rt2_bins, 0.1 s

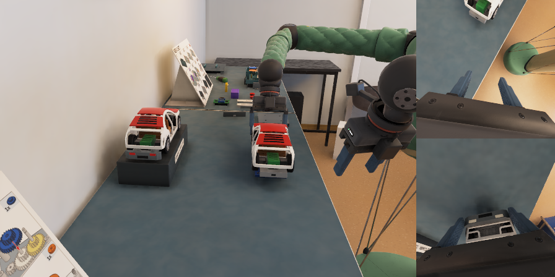R 577 186 906, -9 41 -91, -98 -22 0, 97. L 337 632 1025, 22 -38 -90, -87 -50 0, 60. Camera 418 1312 1336, 29 -88 -38, -95 -32 1

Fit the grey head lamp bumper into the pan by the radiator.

0 128 129 128 128 128 128 54 128 128 128 128 128 128 117
